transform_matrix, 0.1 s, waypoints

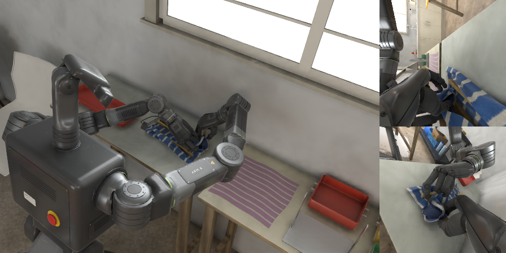R 616 -106 819, 10 4 -99, -43 90 0, 3, tips 15 42 122, 26 59 126, 8 60 127, -10 42 56, -22 41 51. L 554 -81 816, 55 -37 -75, 56 83 0, 30, tips 15 -23 125, 24 -68 125, 6 -68 125, -10 -41 66, -21 -39 60. Base. Camera -319 -608 1757, 65 41 -64, 58 -81 7
right matrix: -0.898 -0.428 0.095 0.616 -0.426 0.904 0.044 -0.106 -0.105 -0.002 -0.994 0.819; gripper: 0.003; thumb: 0.015 0.042 0.122; index: 0.026 0.059 0.126; middle: 0.008 0.060 0.127; ring: -0.010 0.042 0.056; little: -0.022 0.041 0.051
left matrix: -0.620 0.558 0.551 0.554 0.416 0.830 -0.373 -0.081 -0.666 -0.002 -0.746 0.816; gripper: 0.030; thumb: 0.015 -0.023 0.125; index: 0.024 -0.068 0.125; middle: 0.006 -0.068 0.125; ring: -0.010 -0.041 0.066; little: -0.021 -0.039 0.060
base: 0.000 0.000 0.000

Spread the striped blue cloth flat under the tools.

right matrix: -0.902 -0.422 0.093 0.616 -0.420 0.906 0.044 -0.105 -0.103 0.001 -0.995 0.819; gripper: 0.000; thumb: 0.020 0.075 0.102; index: 0.020 0.036 0.115; middle: 0.004 0.036 0.114; little: -0.021 0.041 0.052
left matrix: -0.622 0.551 0.556 0.553 0.409 0.835 -0.369 -0.082 -0.667 -0.002 -0.745 0.816; gripper: 0.021; thumb: 0.015 -0.028 0.125; index: 0.024 -0.063 0.125; middle: 0.006 -0.063 0.125; ring: -0.010 -0.041 0.065
base: 0.000 0.000 -0.001
